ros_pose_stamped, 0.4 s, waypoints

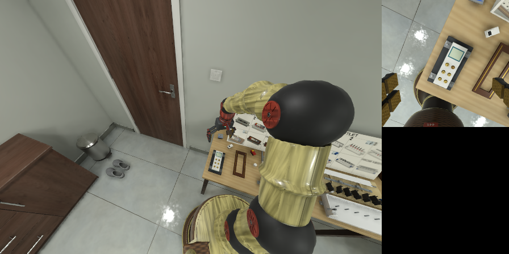R 499 -58 1054, -1 0 -100, 4 -100 0, 132. Base. Camera 52 184 1742, 63 -7 -77, -12 -99 0
pose: {position: {x: 0.4990, y: -0.0584, z: 1.0541}, orientation: {x: 1.000, y: 0.022, z: -0.003, w: 0.001}}
gripper: {position: 0.1319}
base: {forward: 0.0000, left: 0.0000, turn_left: 0.000}

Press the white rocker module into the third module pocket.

pose: {position: {x: 0.5288, y: -0.1190, z: 0.9898}, orientation: {x: 0.997, y: 0.076, z: -0.002, w: -0.001}}
gripper: {position: 0.0878}
base: {forward: 0.0001, left: 0.0001, turn_left: 0.000}
